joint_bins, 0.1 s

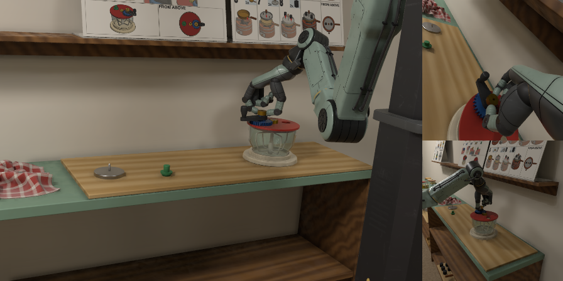R joints 19 15 109 30 -99 -43, 591 -57 972, 0 0 -100, 81 58 0, 12, tips 23 34 129, 23 79 130, 8 52 89, -13 48 79. Torso joints 711. Camera -775 794 1303, 86 -43 -25, -43 -90 7

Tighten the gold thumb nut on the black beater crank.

122 122 136 109 137 157 0 128 130 128 128 126 127 128 128 126 128 128 126 128
